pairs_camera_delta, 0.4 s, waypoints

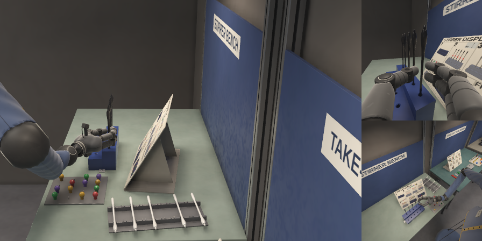R -298 49 1905, 42 -29 86, 90 18 -39, 13, tips 0 -19 177, 15 17 178, -15 17 178. Base. Camera 866, 3 -94 -34

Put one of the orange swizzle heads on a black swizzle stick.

position x=-4 y=+3 z=-10 rotation rx=-0.6 ry=+0.1 rz=-0.3 grip=+1 thumb thumb_x=+0 thumb_y=-1 thumb_z=+0 index index_x=+0 index_y=+1 index_z=+0 middle middle_x=+0 middle_y=+1 middle_z=+0 | base forward=+0 left=+0 turn_left=+0.0
